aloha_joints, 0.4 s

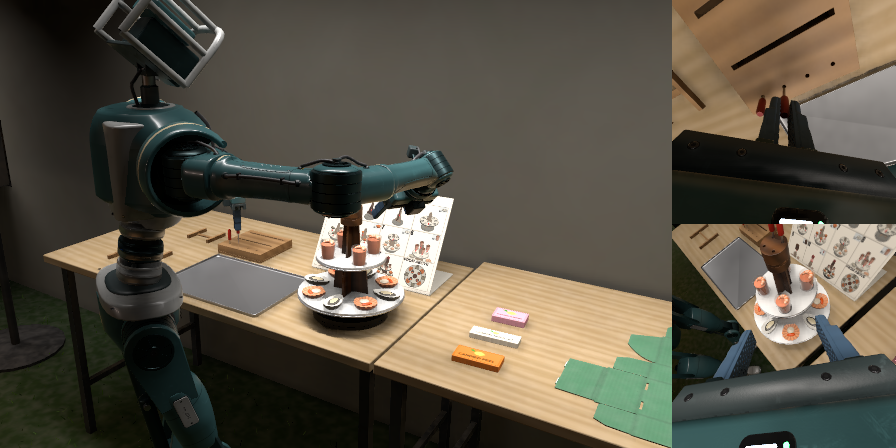R joints 92 55 -96 81 -40 68 105, 521 -199 1109, 0 76 -65, 100 0 0, 75. L joints 60 79 -91 75 93 -59 -12, 373 569 855, -1 -1 -100, -13 -99 1, 11. Torso joints 483. Base. Camera -198 -1380 1543, 41 85 -32, 90 -44 0
[1.046, 1.375, -1.589, 1.306, 1.622, -1.035, -0.214, 0.10, 1.608, 0.964, -1.670, 1.422, -0.706, 1.184, 1.831, 0.68, 0.483, 0.000, 0.000, 0.000]

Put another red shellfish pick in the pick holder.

[1.126, 1.462, -1.521, 1.474, 1.565, -1.180, -0.111, 0.08, 1.607, 0.964, -1.670, 1.422, -0.706, 1.184, 1.831, 0.68, 0.483, 0.000, 0.000, -0.001]
